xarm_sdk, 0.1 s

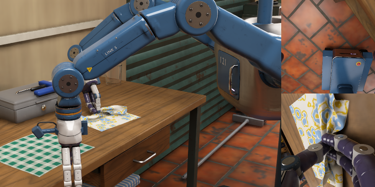R 521 -358 28, -20 63 -75, 22 -71 -66, 0, tips 0 -5 146, 12 -1 146, -12 3 148. L 660 225 70, 0 0 -100, 0 -100 0, 126, tips 0 75 145, 12 -74 147, -12 -74 147. Camera 717 1200 567, -22 -93 -29, -98 22 1
right.set_servo_cartesian([521.2, -358.1, 28.1, -138.4, 0.1, 17.2])
right.set_gripper_position(0)
right.move_thumb(0.0, -4.6, 145.9)
right.move_index(11.5, -0.9, 146.0)
right.move_middle(-11.5, 2.6, 147.5)
left.set_servo_cartesian([659.9, 225.1, 70.0, -180.0, 0.0, 0.0])
left.set_gripper_position(850)
left.move_thumb(0.0, 75.2, 145.4)
left.move_index(11.5, -74.1, 146.5)
left.move_middle(-11.5, -74.1, 146.5)

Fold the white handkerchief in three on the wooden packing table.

right.set_servo_cartesian([523.3, -359.2, 35.1, -140.7, 0.1, 18.5])
right.set_gripper_position(2)
right.move_thumb(0.0, 4.9, 141.1)
right.move_index(11.5, -6.2, 143.4)
right.move_middle(-11.5, -5.9, 143.6)
left.set_servo_cartesian([660.2, 225.2, 70.1, -180.0, -0.1, 0.0])
